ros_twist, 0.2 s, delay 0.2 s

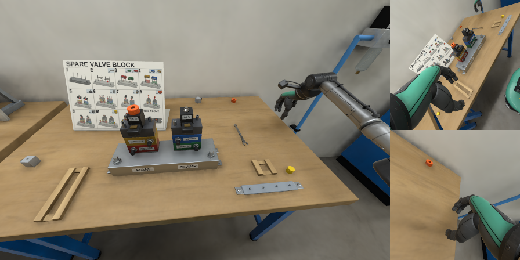R 689 -492 71, 0 -1 -100, 97 -25 0, 52, tips 15 13 124, 24 80 125, 6 80 125, -10 40 66, -21 39 60. L 268 329 304, -1 0 -100, -86 50 1, 55, tips 15 -12 124, 24 -81 125, 6 -82 126, -9 -40 66, -22 -39 59. Base. Camera 184 -10 427, 75 -10 -65, -11 -99 2

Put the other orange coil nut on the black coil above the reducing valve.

right_twist: {linear: {x: 0.000, y: 0.000, z: 0.000}, angular: {x: 0.00, y: 0.00, z: 0.00}}
right_gripper: {position: 0.052}
right_thumb: {thumb_x: 0.000, thumb_y: 0.000, thumb_z: 0.000}
right_index: {index_x: 0.000, index_y: 0.000, index_z: 0.000}
right_middle: {middle_x: 0.000, middle_y: 0.000, middle_z: 0.000}
right_ring: {ring_x: 0.000, ring_y: 0.000, ring_z: 0.000}
right_little: {little_x: 0.000, little_y: 0.000, little_z: 0.000}
left_twist: {linear: {x: 0.000, y: 0.000, z: 0.000}, angular: {x: 0.00, y: 0.00, z: 0.00}}
left_gripper: {position: 0.055}
left_thumb: {thumb_x: 0.000, thumb_y: 0.000, thumb_z: 0.000}
left_index: {index_x: 0.000, index_y: 0.000, index_z: 0.000}
left_middle: {middle_x: 0.000, middle_y: 0.000, middle_z: 0.000}
left_ring: {ring_x: 0.000, ring_y: 0.000, ring_z: 0.000}
left_little: {little_x: 0.000, little_y: 0.000, little_z: 0.000}
cmd_vel: {linear: {x: 0.054, y: -0.025}, angular: {z: 0.10}}
